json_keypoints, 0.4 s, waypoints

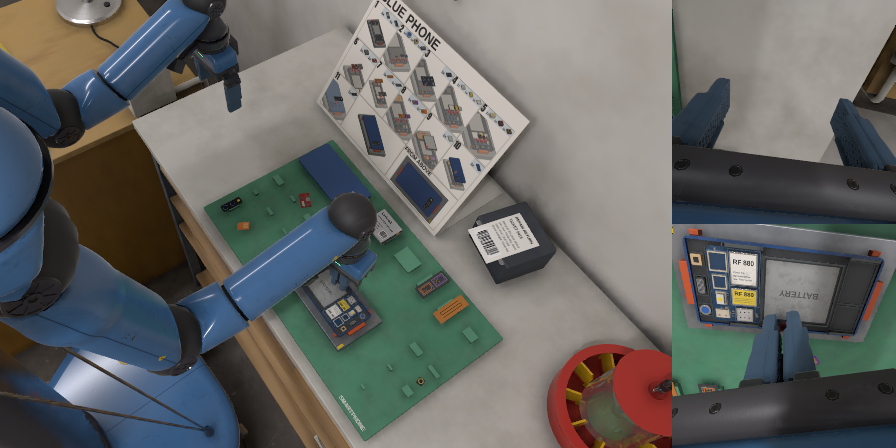R 477 -236 53, 0 0 -100, -23 97 0, 8. L 520 216 132, 1 0 -100, 0 100 0, 94. Base. Camera 125 -563 1069, 35 36 -86, 78 -63 6
{"right": {"points": [477.6, -236.4, 172.6, 480.4, -249.6, 52.6, 474.1, -222.4, 52.7]}, "left": {"points": [518.4, 215.3, 251.6, 520.0, 272.5, 131.7, 520.0, 158.5, 131.5]}, "base": [0.0, 0.0, 0.000]}

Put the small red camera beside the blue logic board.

{"right": {"points": [445.6, -289.3, 169.4, 444.5, -301.7, 49.4, 445.8, -276.6, 49.5]}, "base": [0.2, 0.0, 0.000]}
